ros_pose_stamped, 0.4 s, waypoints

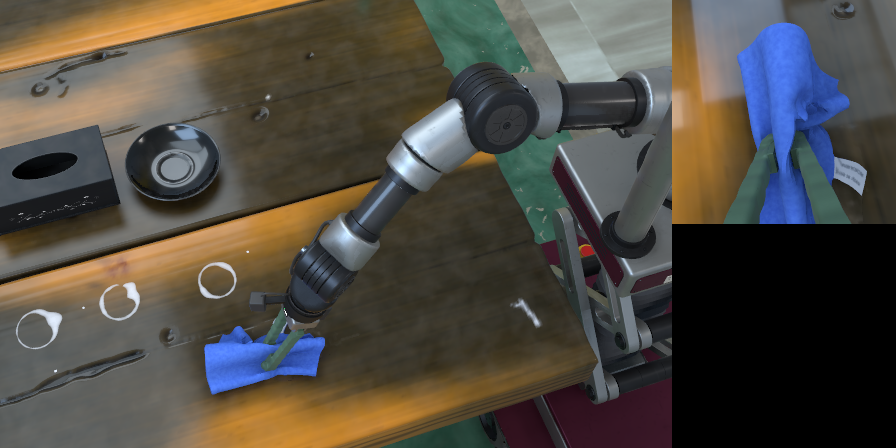R 3 754 783, -1 38 -93, 100 0 -1, 5. Camera -688 908 2354, 49 -19 -85, -32 -95 2
pose: {position: {x: 0.0028, y: 0.7544, z: 0.7827}, orientation: {x: -0.695, y: -0.693, z: -0.134, w: 0.138}}
gripper: {position: 0.0055}

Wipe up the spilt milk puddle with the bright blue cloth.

pose: {position: {x: 0.0003, y: 0.7714, z: 0.7786}, orientation: {x: -0.694, y: -0.694, z: -0.134, w: 0.137}}
gripper: {position: 0.0071}
